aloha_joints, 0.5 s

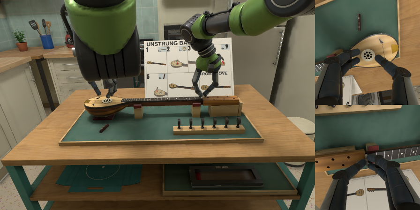R joints -29 41 40 -28 -96 -61, 617 31 988, 0 14 -99, -1 99 14, 1, tips 0 -11 146, 12 7 147, -12 7 147. L joints 14 20 77 -33 -74 -122, 599 411 1005, 0 0 -100, 35 94 0, 34, tips 0 26 145, 12 -25 146, -12 -25 147. Torso joints 828. Base. Camera -102 162 1289, 90 6 -44, 4 -100 -5
[0.245, 0.341, 1.342, -0.582, -1.287, -2.125, 0.27, 0.000, 0.026, 0.145, 0.012, -0.025, 0.146, -0.012, -0.025, 0.147, -0.500, 0.719, 0.690, -0.493, -1.680, -1.065, 0.01, 0.000, -0.011, 0.146, 0.012, 0.007, 0.147, -0.012, 0.007, 0.147, 0.828, 0.000, 0.000, 0.000]

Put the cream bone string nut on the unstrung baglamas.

[0.245, 0.340, 1.343, -0.582, -1.288, -2.125, 0.27, 0.000, 0.026, 0.145, 0.012, -0.025, 0.146, -0.012, -0.025, 0.147, -0.526, 0.806, 0.497, -0.546, -1.637, -0.994, 0.00, 0.000, -0.005, 0.144, 0.012, 0.002, 0.145, -0.012, 0.002, 0.145, 0.828, 0.000, 0.000, 0.000]
